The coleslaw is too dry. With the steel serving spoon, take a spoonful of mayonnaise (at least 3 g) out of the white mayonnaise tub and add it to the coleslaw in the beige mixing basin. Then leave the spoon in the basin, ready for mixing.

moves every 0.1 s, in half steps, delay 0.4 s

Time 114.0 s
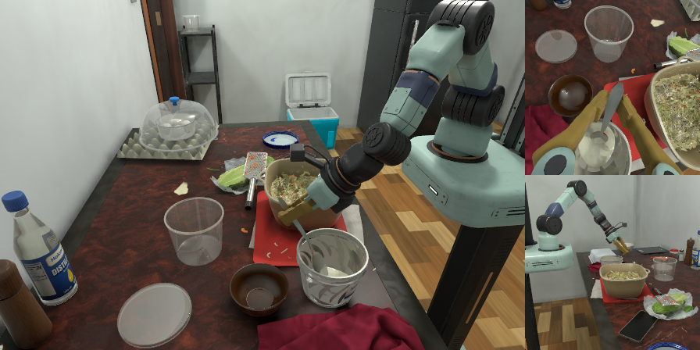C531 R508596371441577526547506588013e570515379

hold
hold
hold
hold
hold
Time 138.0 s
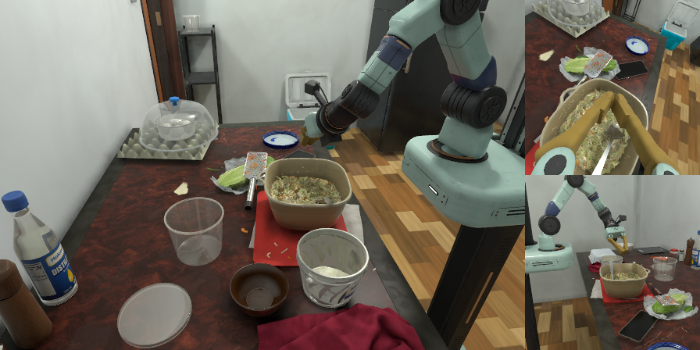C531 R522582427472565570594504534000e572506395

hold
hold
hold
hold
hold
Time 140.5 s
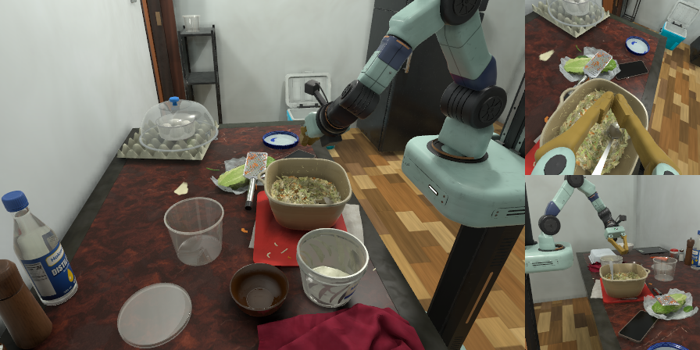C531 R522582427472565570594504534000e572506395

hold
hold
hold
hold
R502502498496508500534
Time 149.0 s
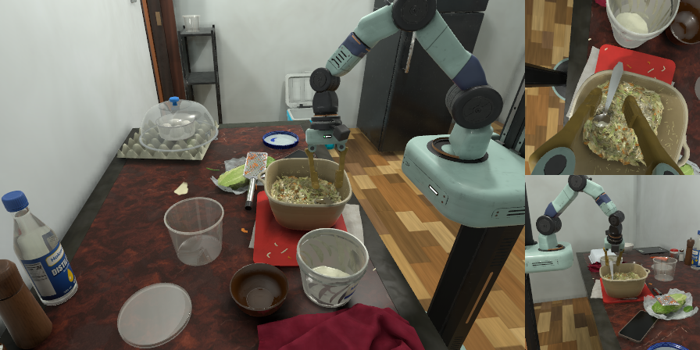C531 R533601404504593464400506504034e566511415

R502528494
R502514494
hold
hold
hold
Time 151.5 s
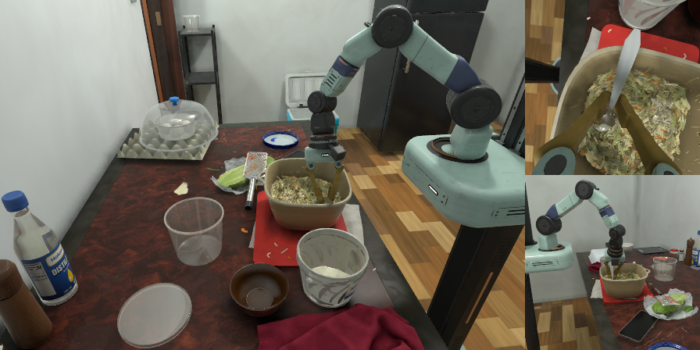C531 R534614408506593465400507503006e560519419

R496474502498464504500
R496488508502462502500
R498492510504462502500
R498494510506462502500
R498496508506462502500
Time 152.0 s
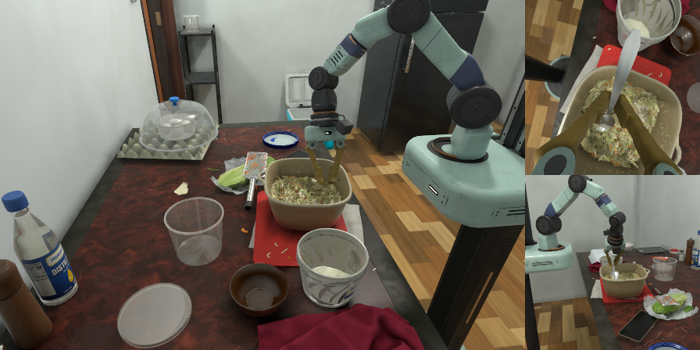C531 R533599406505591458401500489006e566512418

R498496510504462502500
R498496510504462502500
R498496512504464504500
R498498510504462504500
R498498510502462504500
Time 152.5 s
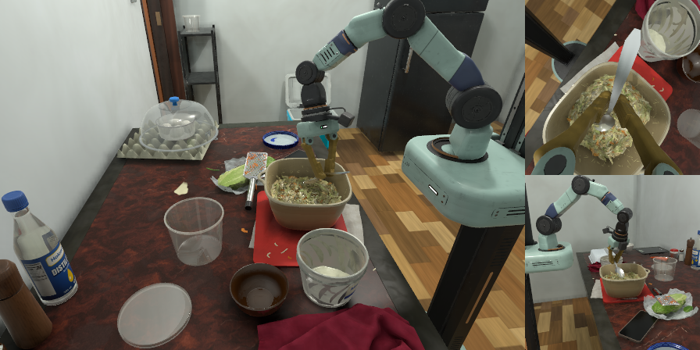C531 R532597408517592465411499455006e563514416

R496498510502464504500
R496498512502464504500
R498500512504462504500
R498500512504462504500
R496500512502462504500
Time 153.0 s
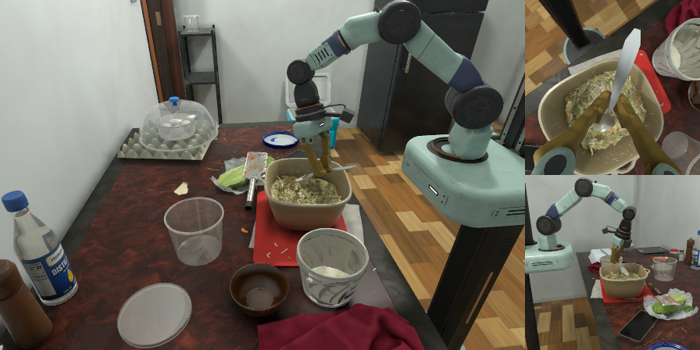C531 R532596411525594475432499427006e561516415

R496500512500462504500
R496500512502462504500
R496500512502462502500
R496498512502462502500
R497500514502462502500
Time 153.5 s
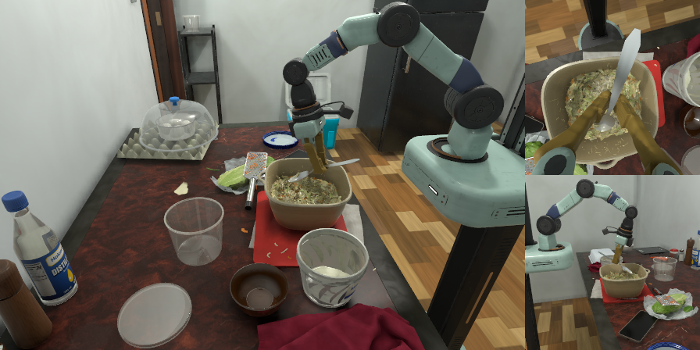C531 R531596414528595487461499408006e559517413

R497500514502464502500
R497500514502464500500
R497500514502462500500
R497500516502462500500
R497498516502462500500
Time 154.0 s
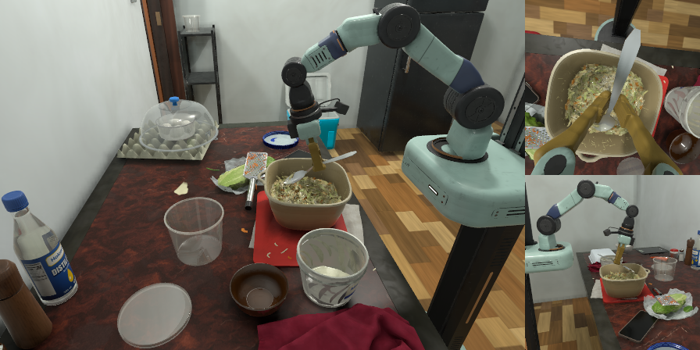C531 R530596418528596500500500400006e559517411

R495498516502462498500
R495500518502462498500
R495500518502462496500
R495500516504462496500
R495500516504462496500
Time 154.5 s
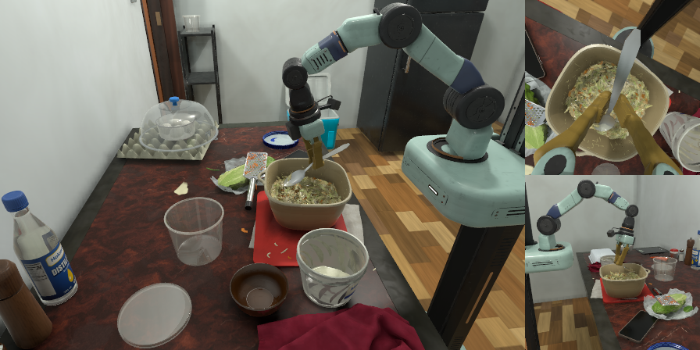C531 R529596422527596511534501406006e559517410

R495500518504464498500
R495500518504464498500
R495500516504462496500
R493502514504462496500
R493502514504462496500
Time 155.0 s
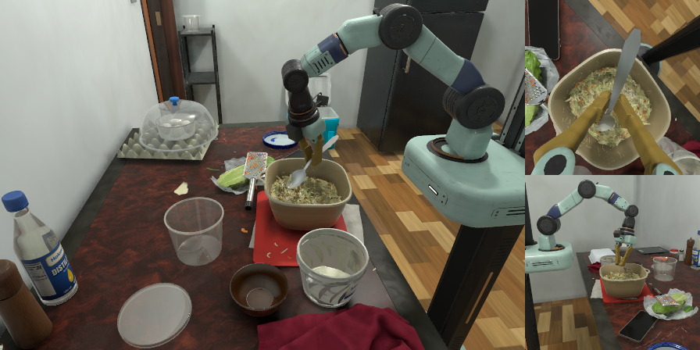C531 R528596427524594522565501424006e559517409

R495502514506462498500
R494502512506464498500
R492504512508464498500
R492506512508464498500
R492506510508462498500
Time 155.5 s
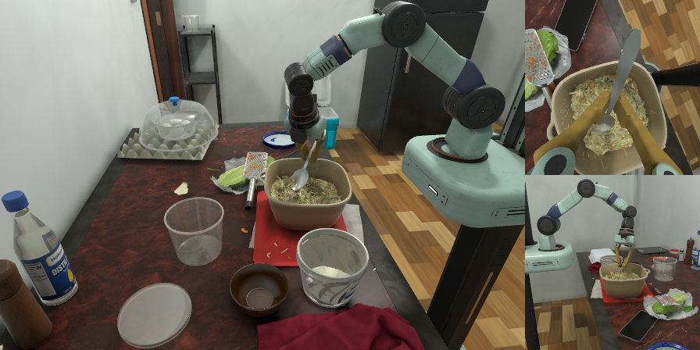C531 R526597431519593532585501448006e559516408

R492504508508464498500
R494502508506470498500
R496502506504480498500
R498502504502490500500
hold
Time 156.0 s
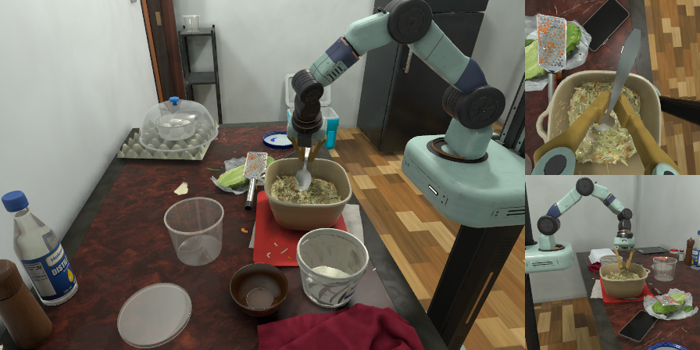C531 R525598434508590543598501480006e561515406

hold
R500498500500500500500
hold
R500500500
hold
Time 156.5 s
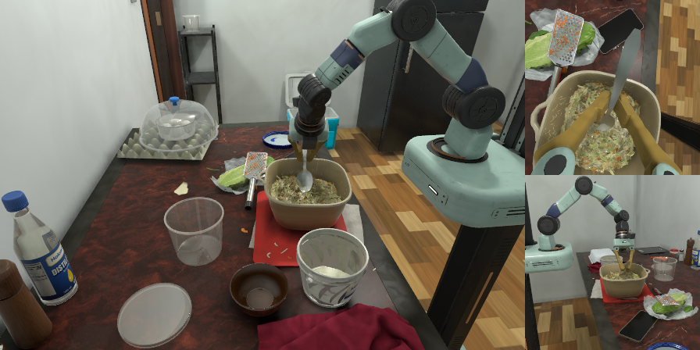C531 R524599435501588547600500496006e562514406

hold
hold
hold
hold
hold
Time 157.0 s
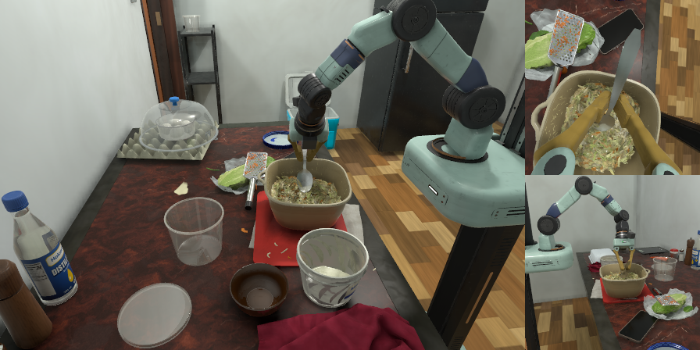C531 R524598435501588547600500497006e562514406

hold
R500516500
R500534500
R500550500
R500554500
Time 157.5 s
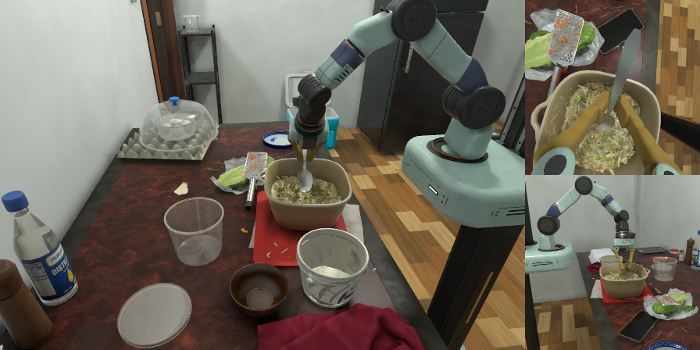C531 R524599435501588547600500496006e562514406

R500540500
R500522498
R500510500
R500506500
hold
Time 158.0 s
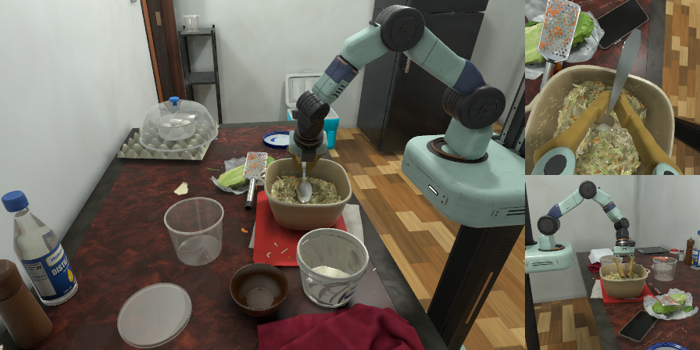C531 R524608435502588547600500496006e557519406

hold
hold
hold
R500500500500500500526
hold
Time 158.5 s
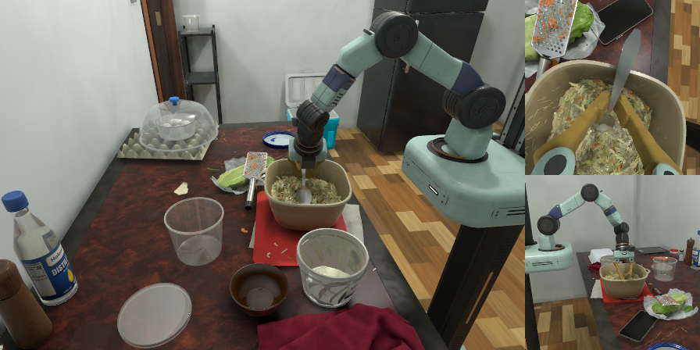C531 R524611435501588547600500496006e556521406

hold
hold
hold
hold
hold
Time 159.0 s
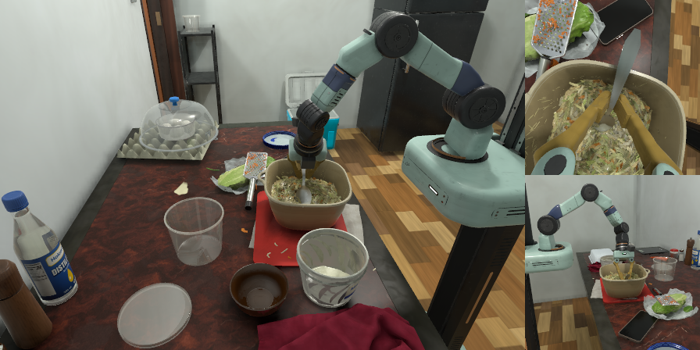C531 R524611435501588547600500497006e556521406

hold
hold
hold
hold
hold
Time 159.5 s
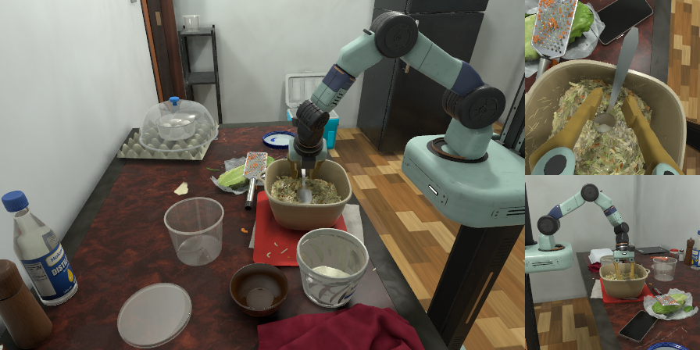C531 R524611435501588547600500497032e556521406

hold
R500486488
R499470480504500500500
R500456498516500499500
R501450524526500499500
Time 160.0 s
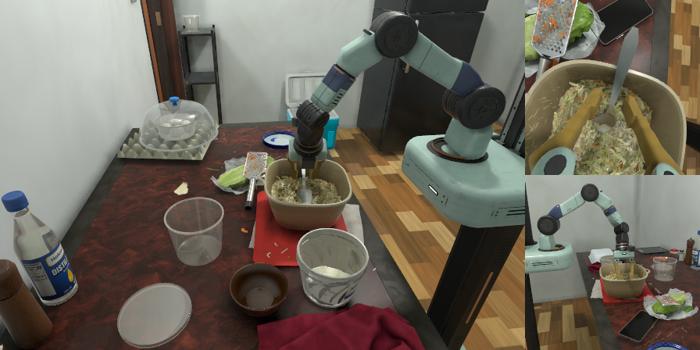C531 R524611435501588547600500496032e556521406

R502454544534500499500
R502460554536500499500
R500468546530500499500
R499476534522500499500
R501488518512500500500
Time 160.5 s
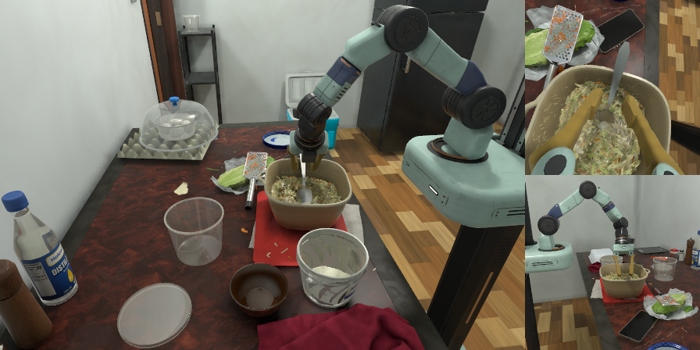C531 R524603435502583556600500497032e558517403

R500496506
R500500502502500500500
R500500500
hold
hold
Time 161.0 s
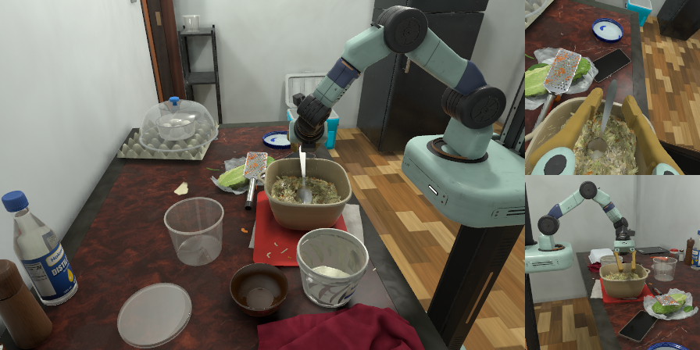C531 R524596445502569572600500497032e558518403

hold
hold
hold
hold
hold
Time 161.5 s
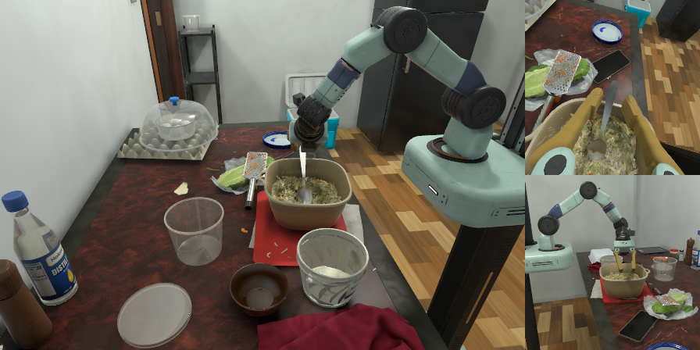C531 R524595445502568573600500497032e558518403

hold
hold
hold
hold
R500502502
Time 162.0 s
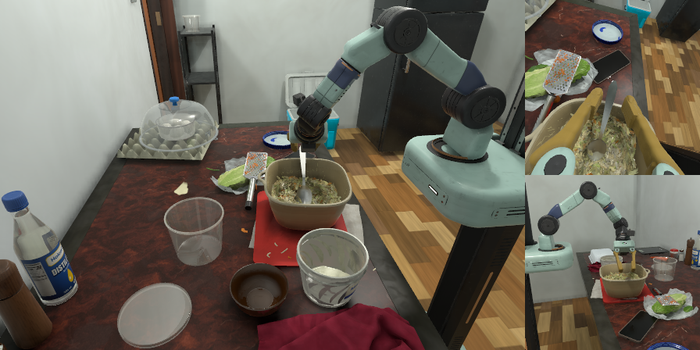C531 R524595445502568573600500497032e558518403

R500508506492500500500
R499518514484500499500
R499528524482500499500
R499534528484500501500
R501530524
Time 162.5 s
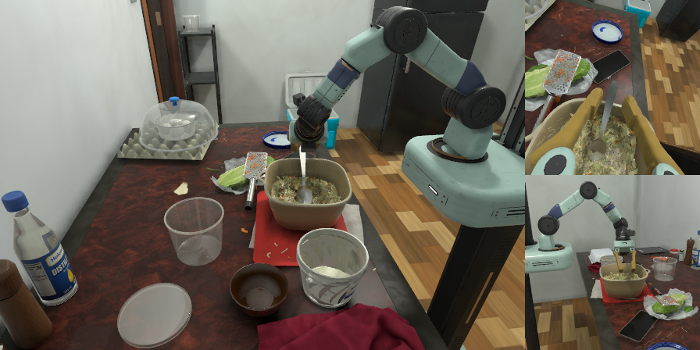C531 R524596445502569573600500497032e558518404

R501522516
R500512508
R500502502500498500500
hold
hold
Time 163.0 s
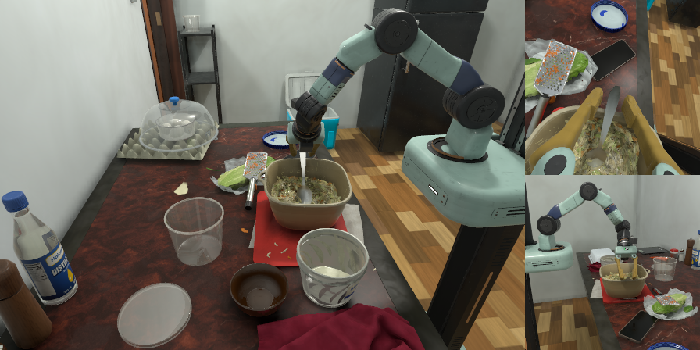C531 R524603451503577564600499497032e557520409

hold
R498500500500500500468
hold
hold
hold
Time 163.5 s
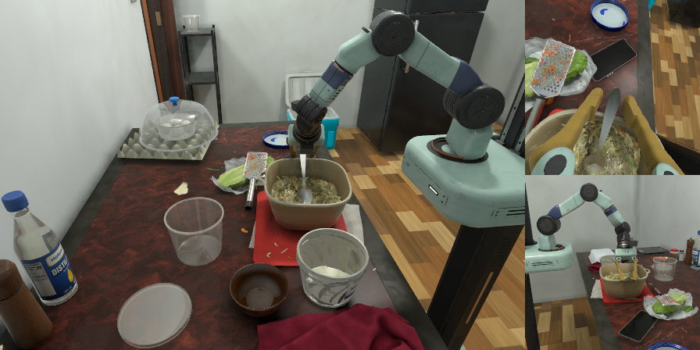C531 R524604452502577564600499497032e556520410

hold
hold
hold
hold
hold
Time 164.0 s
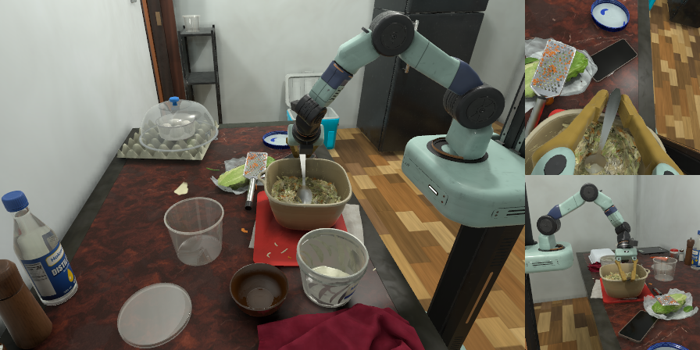C531 R524604452502577564600499497012e556521410

hold
hold
hold
hold
hold
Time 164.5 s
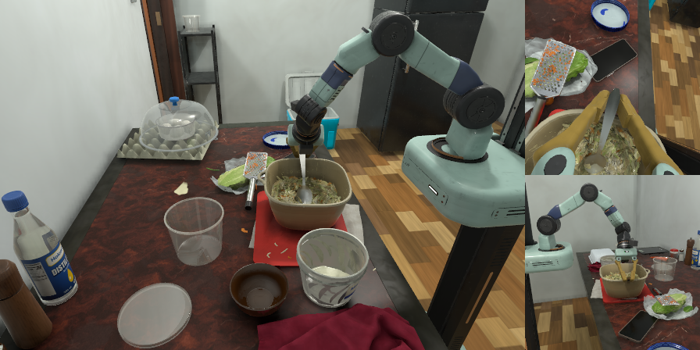C531 R524604452502577564600499497011e556521410

hold
hold
hold
hold
hold
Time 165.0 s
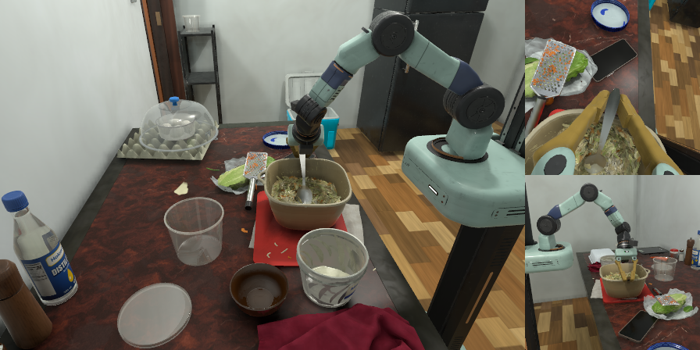C531 R524604452502577564600499497011e556521410

hold
hold
hold
hold
hold
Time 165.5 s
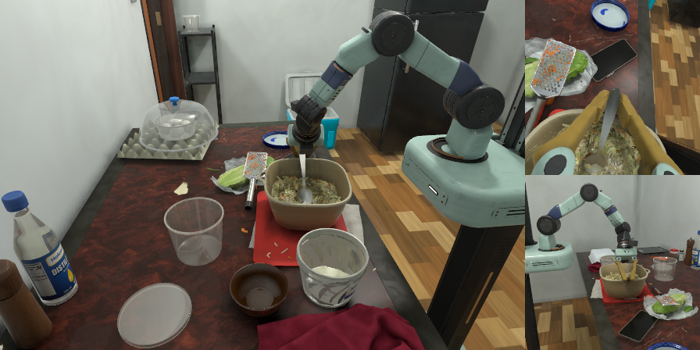C531 R524604452502577564600499497011e556521410

hold
hold
hold
hold
hold
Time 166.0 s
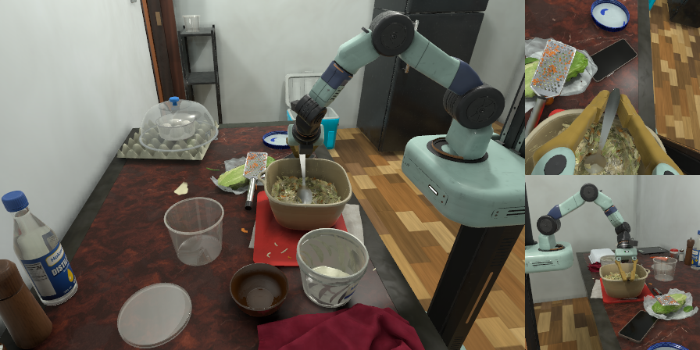C531 R524604452502577564600499497011e556521410

hold
hold
R500480502506500500500
R500458500512500500500
R496440492514496501500
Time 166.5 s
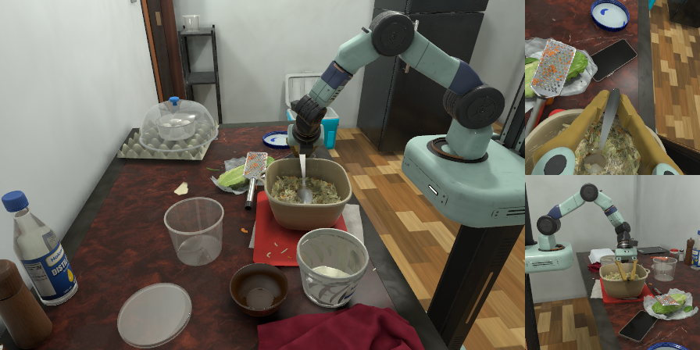C531 R524604452502577564600499497011e556521410

R491434484514490501500
R489434476512486502500
R487440472510486502500
R489452476508488500500
R493466484506492500500
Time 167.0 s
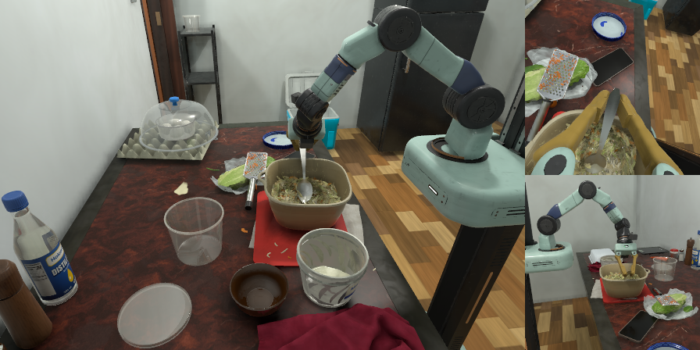C531 R523596451501573569600500499011e559517408

R496482492
hold
hold
hold
hold
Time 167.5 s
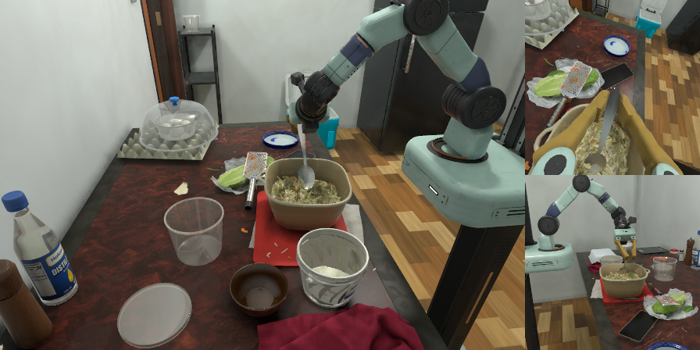C531 R521582445492566574599501510011e565510403

hold
hold
hold
hold
hold
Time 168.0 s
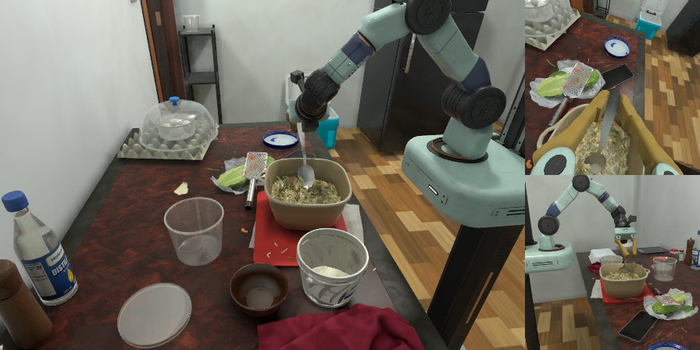C531 R520581445492566574599501510011e565511403

hold
hold
hold
hold
hold
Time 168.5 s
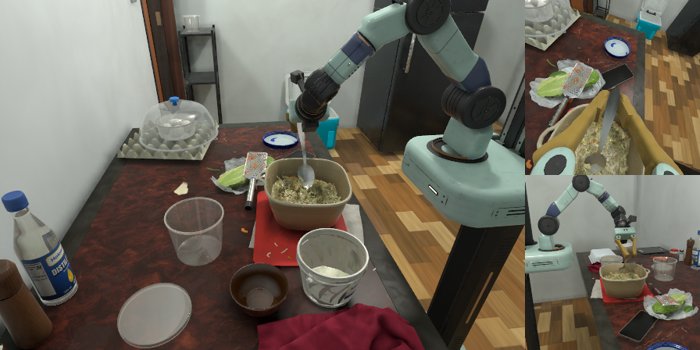C531 R520581445492566574599501510011e565511403

hold
hold
hold
hold
hold
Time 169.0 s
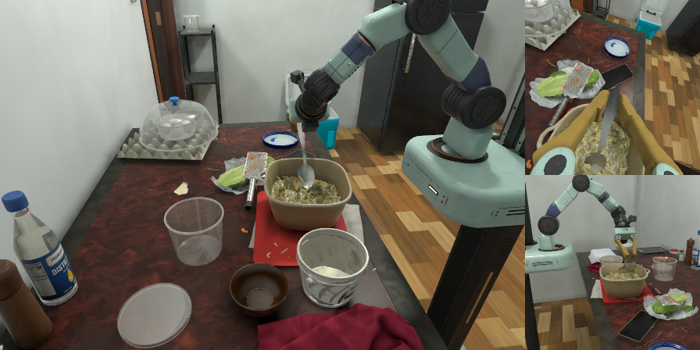C531 R520581445492566574599501510011e565511403

hold
hold
hold
hold
hold
